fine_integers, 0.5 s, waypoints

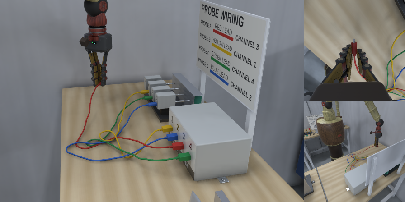R 664 216 97, -1 0 -100, 64 -77 0, 12. Camera 324 -892 515, 41 82 -40, 89 -45 0
66416,21569,9718,-29538,-10686,107,1221

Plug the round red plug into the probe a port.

74760,20704,9111,-31346,1537,39,0
